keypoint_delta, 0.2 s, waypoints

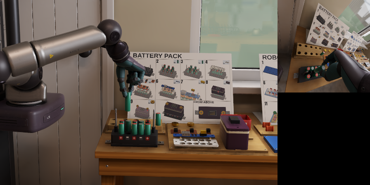R -33 306 1362, 0 100 1, 58 -1 82, 5, tips 16 33 124, 16 61 125, 7 45 63, -10 42 56, -22 41 51. Base. Camera 475, 0 22 98, 100 -1 0

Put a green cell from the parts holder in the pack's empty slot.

R502525483502499503497500495t501512497i502488496r500500500l500500500 B500500500
